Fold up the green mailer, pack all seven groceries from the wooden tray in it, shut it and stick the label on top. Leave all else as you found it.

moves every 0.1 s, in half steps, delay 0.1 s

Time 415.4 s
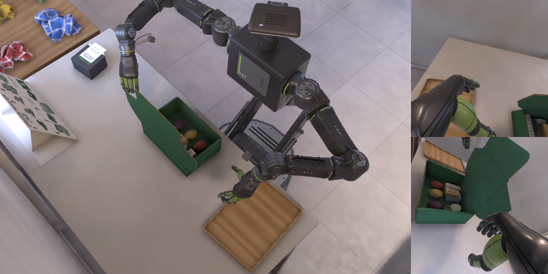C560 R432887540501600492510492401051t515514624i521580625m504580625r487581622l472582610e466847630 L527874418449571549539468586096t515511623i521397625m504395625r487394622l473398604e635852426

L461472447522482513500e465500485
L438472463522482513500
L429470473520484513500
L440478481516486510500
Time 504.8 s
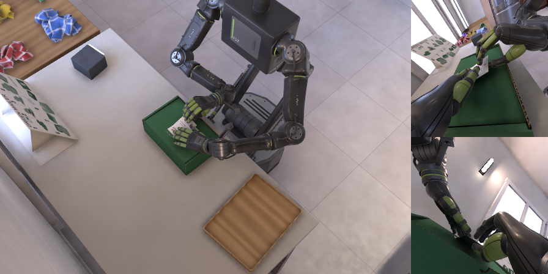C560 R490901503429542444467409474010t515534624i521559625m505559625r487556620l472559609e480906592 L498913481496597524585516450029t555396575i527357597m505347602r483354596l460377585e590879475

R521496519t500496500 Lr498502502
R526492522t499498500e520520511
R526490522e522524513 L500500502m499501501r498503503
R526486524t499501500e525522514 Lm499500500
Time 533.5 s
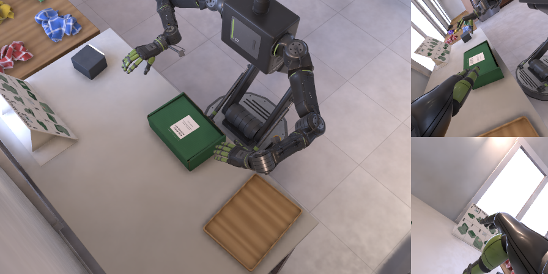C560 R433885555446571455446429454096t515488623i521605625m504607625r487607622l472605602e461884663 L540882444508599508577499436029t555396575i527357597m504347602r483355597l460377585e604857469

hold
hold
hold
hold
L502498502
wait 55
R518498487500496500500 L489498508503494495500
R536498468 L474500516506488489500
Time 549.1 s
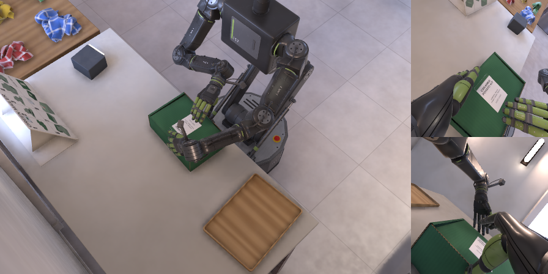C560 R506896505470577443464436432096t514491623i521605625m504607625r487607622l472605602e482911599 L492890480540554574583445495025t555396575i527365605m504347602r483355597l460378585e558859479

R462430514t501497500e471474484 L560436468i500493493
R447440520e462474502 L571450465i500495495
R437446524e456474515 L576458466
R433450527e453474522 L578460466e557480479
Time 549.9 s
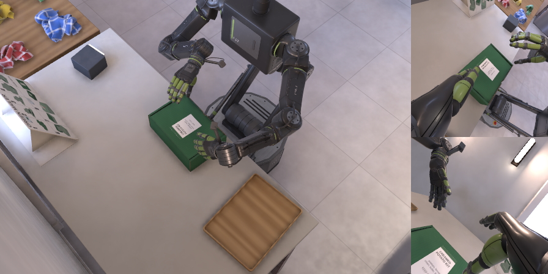C560 R482872513470577443464436432096t515488623i521605625m504607625r487607622l472605602e466900601 L522869465540554574583445495029t555396575i527356597m504347602r483355597l460378585e581849470

R431452525e460470530 L538480482
R431452525 L519490491
R433452525
R450464520
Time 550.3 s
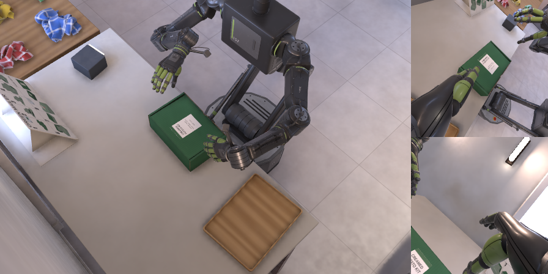C560 R467861517470577443464436432096t515488623i521605625m504607625r487607622l472605602e458892607 L529865461540554574583445495029t555396575i527356597m504347602r483355597l460378585e587845469

R468474515
R485488508
hold
R500498502
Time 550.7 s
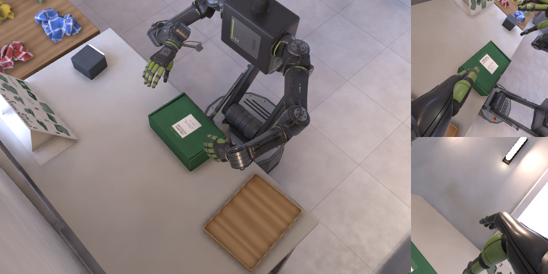C560 R461857520470577443464436432096t515488623i521605625m504607625r487607622l472605602e454888611 L529866461540554574583445495029t555396575i527356597m504347602r483355597l460378585e587845469

hold
hold
hold
R501496504
R501496506
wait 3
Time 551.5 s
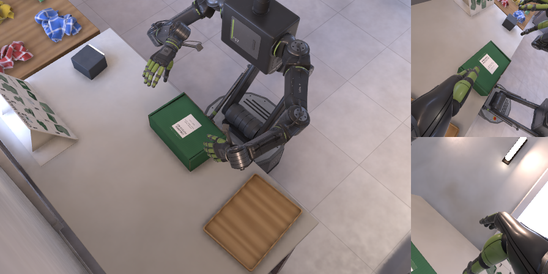C560 R461857520470577443464436432096t515488623i521605625m504607625r487607622l472605602e454888611 L529866461540554574583445495029t555396575i527356597m504347602r483355597l460378585e587845469

hold
hold
hold
hold
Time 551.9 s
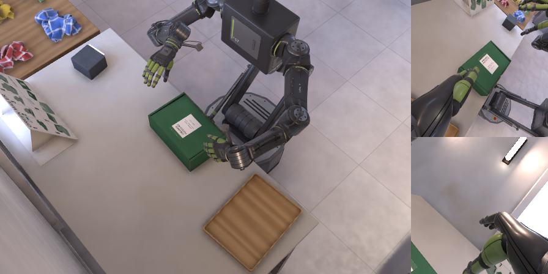C560 R461857520470577443464436432096t515488623i521605625m504607625r487607622l472605602e454888611 L529866461540554574583445495029t555396575i527356597m504347602r483355597l460378585e587845469

hold
hold
hold
hold
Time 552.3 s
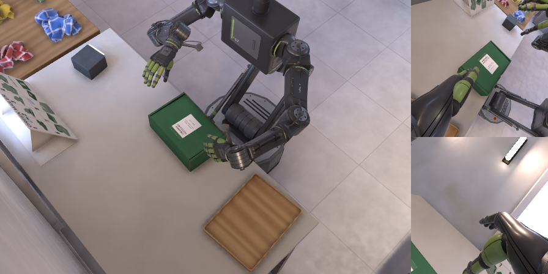C560 R461857520470577443464436432096t515488623i521605625m504607625r487607622l472605602e454888611 L529866461540554574583445495029t555396575i527356597m504347602r483355597l460378585e587845469

done
